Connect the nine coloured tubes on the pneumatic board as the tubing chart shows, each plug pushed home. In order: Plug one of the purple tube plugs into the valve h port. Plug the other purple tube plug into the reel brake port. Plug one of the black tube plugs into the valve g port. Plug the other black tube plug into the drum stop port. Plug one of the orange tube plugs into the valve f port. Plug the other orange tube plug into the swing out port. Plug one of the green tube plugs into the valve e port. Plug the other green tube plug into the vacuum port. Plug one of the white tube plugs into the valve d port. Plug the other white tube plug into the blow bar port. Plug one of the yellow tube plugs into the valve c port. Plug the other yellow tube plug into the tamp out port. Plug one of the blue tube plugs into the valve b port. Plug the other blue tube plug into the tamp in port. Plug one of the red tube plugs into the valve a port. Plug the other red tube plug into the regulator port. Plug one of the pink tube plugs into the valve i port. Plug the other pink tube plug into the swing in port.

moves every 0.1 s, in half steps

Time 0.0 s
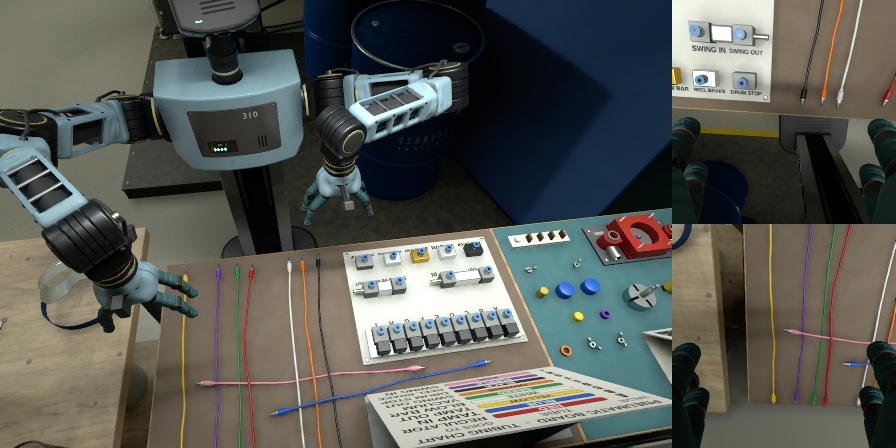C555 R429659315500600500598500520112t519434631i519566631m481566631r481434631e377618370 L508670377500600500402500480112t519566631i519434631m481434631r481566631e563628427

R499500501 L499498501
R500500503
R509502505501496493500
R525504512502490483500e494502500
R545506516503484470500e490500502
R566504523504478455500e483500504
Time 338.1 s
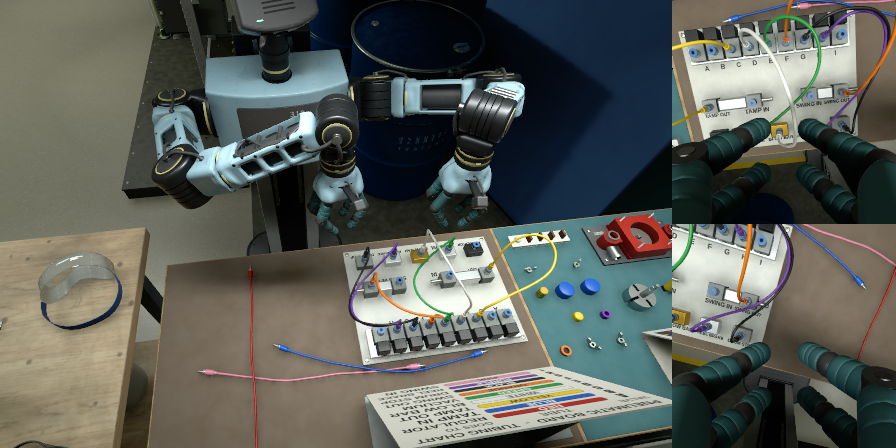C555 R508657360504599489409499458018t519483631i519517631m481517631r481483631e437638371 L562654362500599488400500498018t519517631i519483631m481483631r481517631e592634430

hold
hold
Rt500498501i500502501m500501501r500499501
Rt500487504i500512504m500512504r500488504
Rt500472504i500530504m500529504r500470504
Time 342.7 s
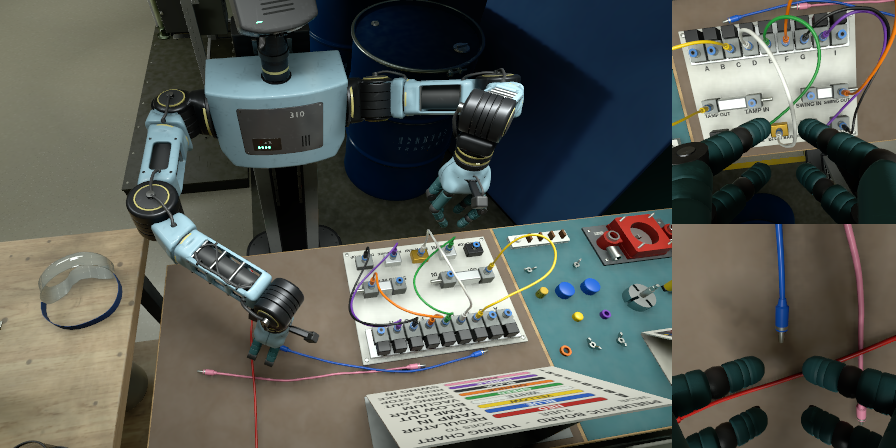C555 R472717323482598506469500405021t519481609i519518609m481519609r481482609e420656365 L562654362500599488400500498018t519517631i519483631m481483631r481517631e592635430

R497564506500504500500
R497580506500506500500
R499574504
R499558504
R497532503
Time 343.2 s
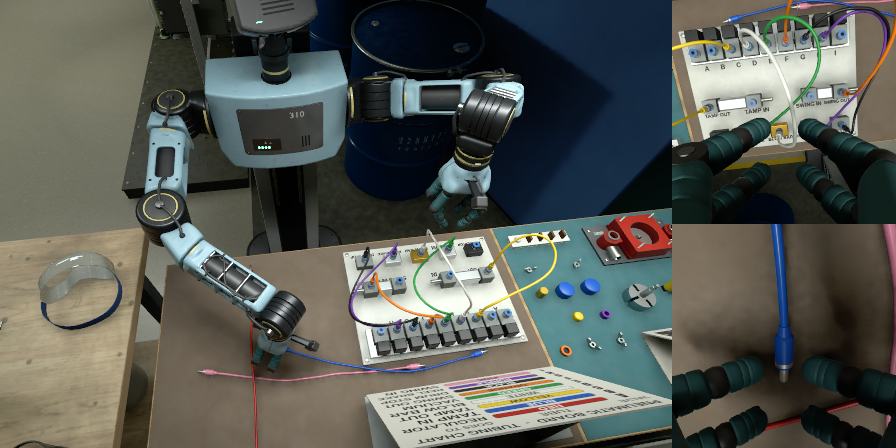C555 R472731324482598507466501406021t519481609i519518609m481519609r481482609e421663365 L562654362500599488400500498018t519517631i519483631m481483631r481517631e592635430

hold
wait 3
R497502503
hold
R497504503
R499506501
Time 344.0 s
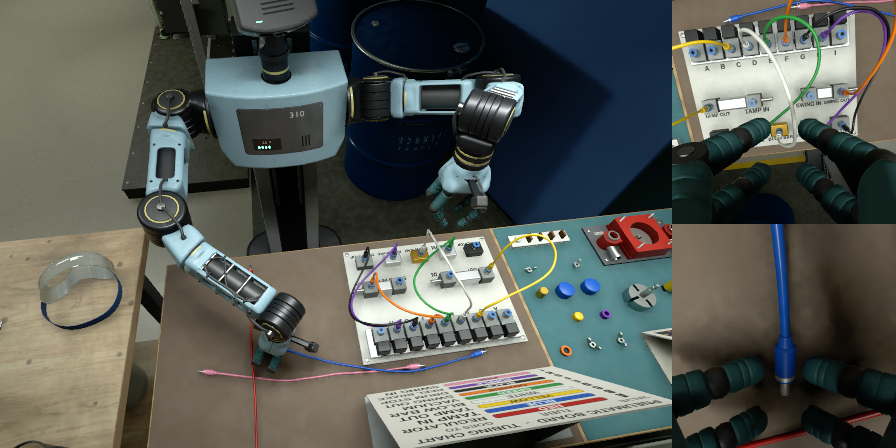C555 R472733324482598506466500406021t519482609i519518609m481519609r481482609e421664365 L562654362500599488400500498018t519517631i519483631m481483631r481517631e592635430

Rt500505500i500495500m500495500r500505500
hold
Rm500495500r500505500
R496506502t500504500i500496500m500495500r500505500
Rt500504501i500496501m500495500r500505500
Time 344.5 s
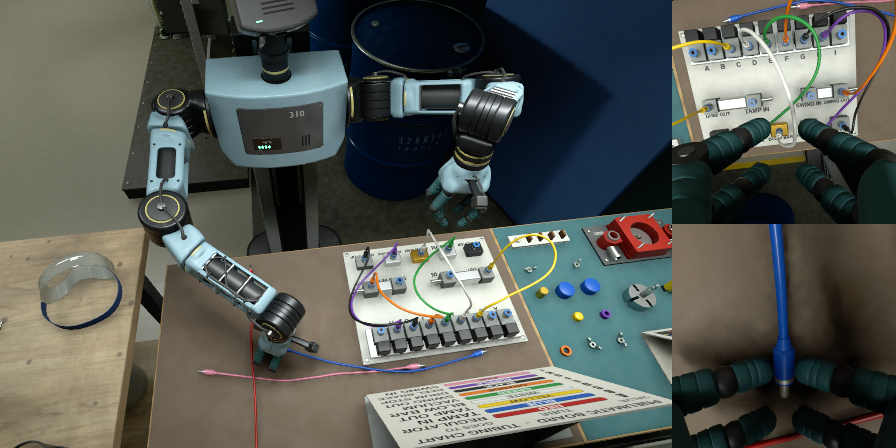C555 R472733324483598506466500406010t519487608i519513608m481512609r481488609e421664365 L562654362500599488400499498018t519517631i519483631m481483631r481517631e592635430

R496506502t500504501i500496501m500495500r500505500
Rt500499501i500501501m500495500r500505500
R496508502m500495500r500505500
Rt500501500i500499500m500499500r500501500
Rt500502500i500497499m500499498r500501498
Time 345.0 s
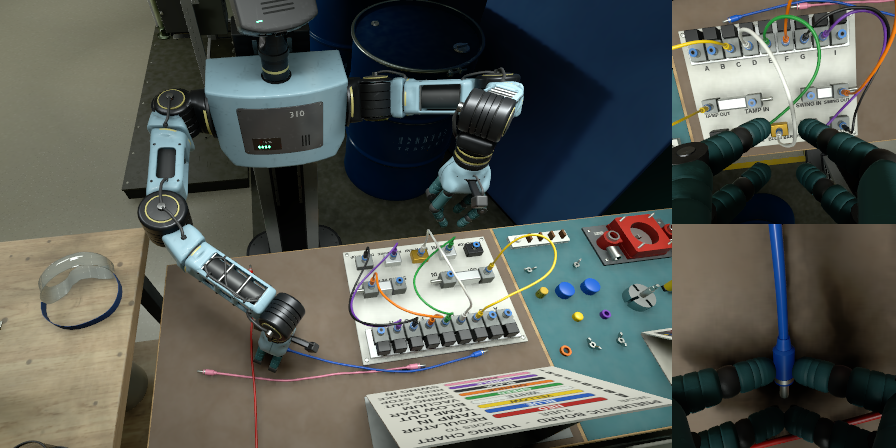C555 R472733324483598506467500406008t519488608i519512608m481507609r481493609e421664365 L562654362500599488400500498018t519517631i519483631m481483631r481517631e592635430

Rt500503499i500496499m500498497r500502497
hold
hold
Rt500502500
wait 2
R497494503
R497490503
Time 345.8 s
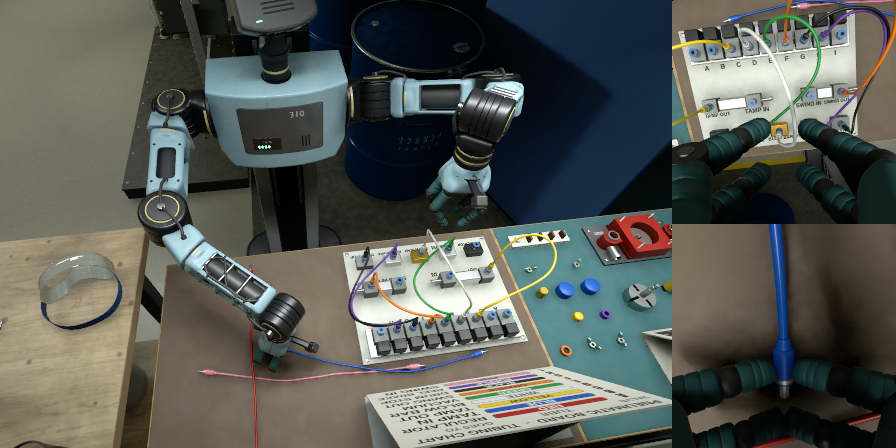C555 R472733324483598506466500406007t519489608i519512608m481507608r481494607e421664365 L562654362500599488400500498018t519517631i519483631m481483631r481517631e592635430

R497482503
R496476504t500503499m500498499
R493472507500504500500i500496498r500502499
R489472515500510503500
R483472528500520503500
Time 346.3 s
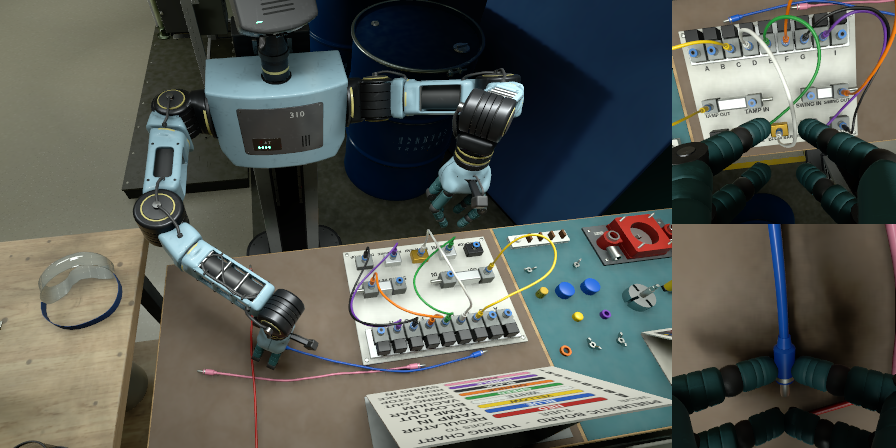C555 R472729324482598507465500406007t519489609i519512609m481507608r481494607e420663365 L562654362500599488400499498018t519517631i519483631m481483631r481517631e592635430

R478474542501530501500
R474478555501542501500
R475486566501550501500
R479492573501554501500e448500504
R484496577500556500500e451498504
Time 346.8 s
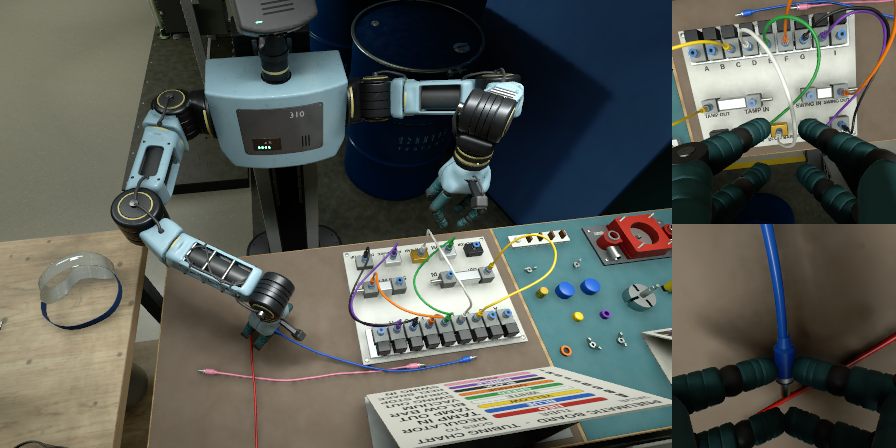C555 R468725335484598511441499420007t519489609i519512609m481507608r481494607e410661365 L562654362500599488400499498018t519517631i519483631m481483631r481517631e592635430

R488498581501556499500
R490500585501556499500
R490500591503556500500
R490500597503556500500
R490500605503554500500
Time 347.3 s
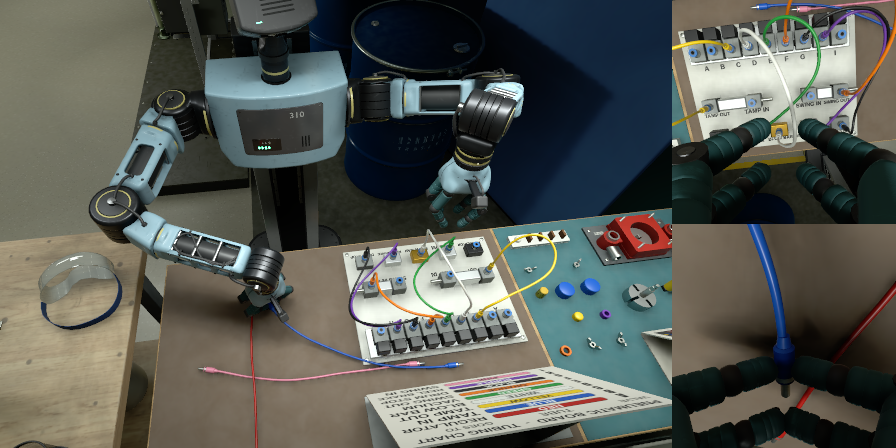C555 R466725352490598516415499448007t519489609i519512609m481507608r481494607e399662367 L562654362500599488400499498018t519517631i519483631m481483631r481517631e592635430

R492502612503552500500
R492504618503548500500
R491506616503542500500e467508513
R492506598503530500500
R501504579e498450496
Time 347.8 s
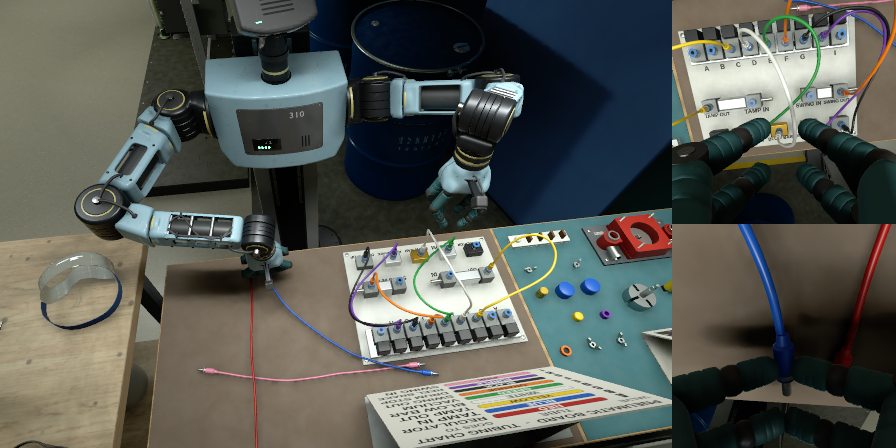C555 R464726373495598519403500477004t519490608i519510608m481507608r481494607e391664369 L562654362500599488400499498018t519517631i519483631m481483631r481517631e592635430

R500504559503510500500t500502499i500497498m500497499r500503499e528368490
R498502550503508500500i500498499e559300497
R490502537501512501500t500503501i500497502m500498501r500502501e571296514
R488500522t500504501r500502501e556358519
R489498509500508500500t500503501i500497502e532426516
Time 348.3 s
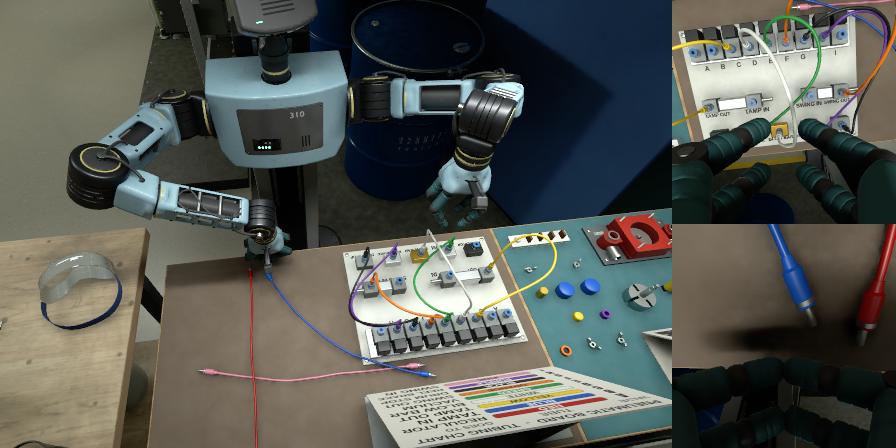C555 R464727384496598520401500483000t519494609i519507609m481507610r481494609e400634369 L562654362500599488400500498018t519517631i519483631m481483631r481517631e592635430

Rt500501499i500498499m500496498r500503498
Rt500502498i500496497m500494497r500506497
R497500500t500502498i500497497m500495497r500504497
Rr500504498
Rt500501499i500498499m500496498
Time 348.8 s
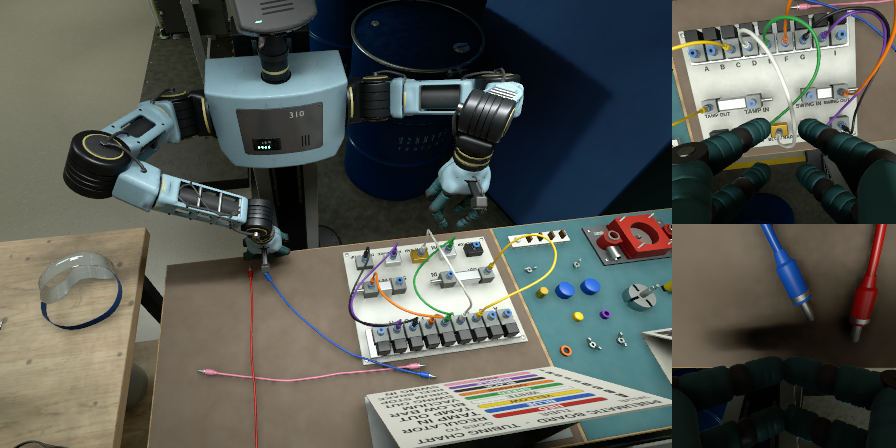C555 R464727384497598520401500484000t519494609i519506609m481506610r481494610e401631370 L562654362500599488400500498018t519517631i519483631m481483631r481517631e592635430

R499490499t500499499i500500499m500499498r500501498
R500478494t500493500i500506500m500506499r500494499
R499456486t500489500i500511500m500512499r500488499
R500436479t500489501i500511501m500512500r500488500
R502432477t500494500
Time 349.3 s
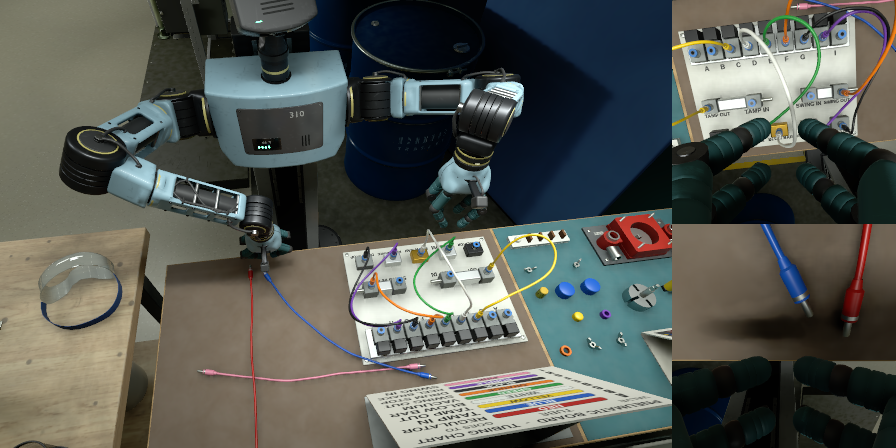C555 R464721382497598520401500484016t519484609i519515609m481515609r481485609e399629372 L562654362500599488400499498018t519517631i519483631m481483631r481517631e592635430

R502440480i500504500m500504500
R501460487
Rm500500499r500500499
Rr500501500
hold
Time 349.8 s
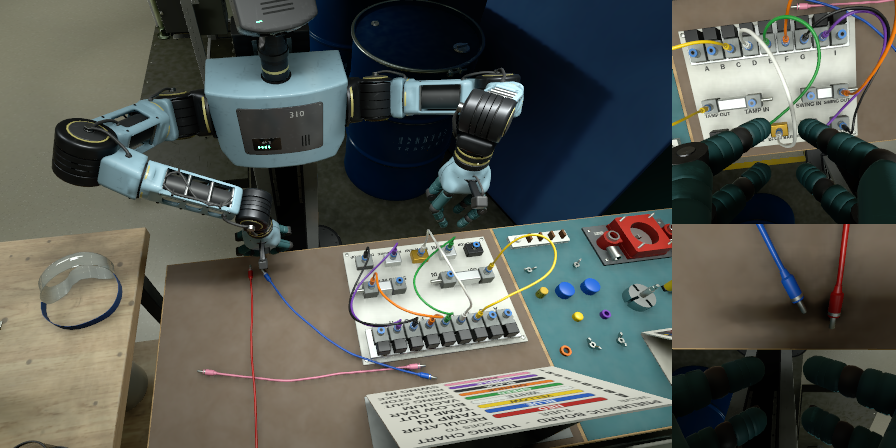C555 R464713379497598520401500484021t519481609i519519609m481519609r481481609e397626373 L562654362500599488400500498018t519517631i519483631m481483631r481517631e592635430

hold
R496500499500494500500
R488502495500486500500
R481506488500474500500
R474508481499462499500
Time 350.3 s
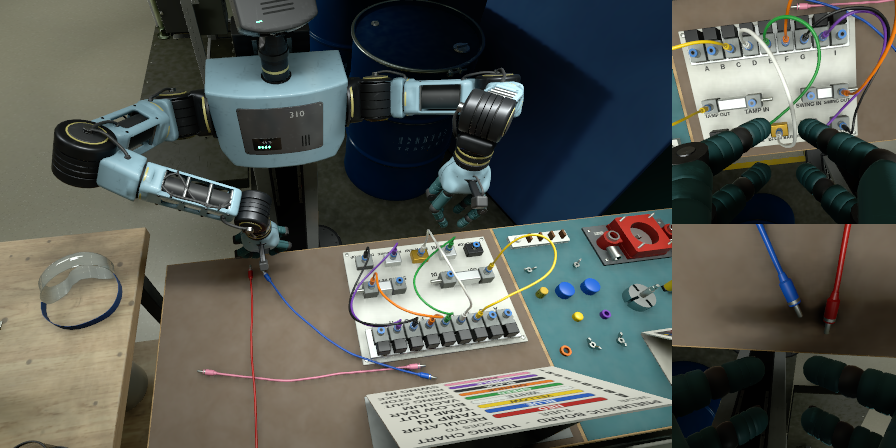C555 R463714377495598520403500476022t519481609i519519609m481519609r481482609e396627373 L562654362500599488400499498018t519517631i519483631m481483631r481517631e592635430

R468510476499454499500
R465512473499448499500e489508500
R464512475499448501500
R466512475499450501500
R472508480499460501500
